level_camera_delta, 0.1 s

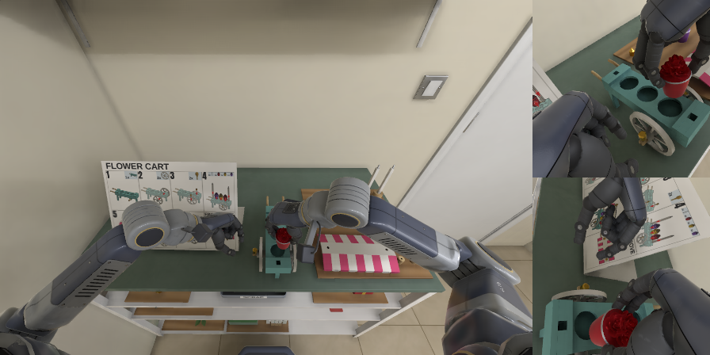R 45 449 273, 5 100 7, -84 0 54, 37, tips 15 17 124, 23 70 125, 6 69 126, -10 42 56, -22 42 51. L -81 470 257, 36 91 -18, -43 0 -90, 14, tips 15 -26 124, 15 -68 126, 7 -44 74, -10 -40 66, -22 -40 59. Base. Head 0 41. Camera 607, 0 66 75, 100 0 0

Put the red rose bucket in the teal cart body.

R493511495500500500485t501512498i499493499m500494498r500500500l500500500 L500500500500500500501t500500500i500500500m499500500r500500500l500500500 B500500500
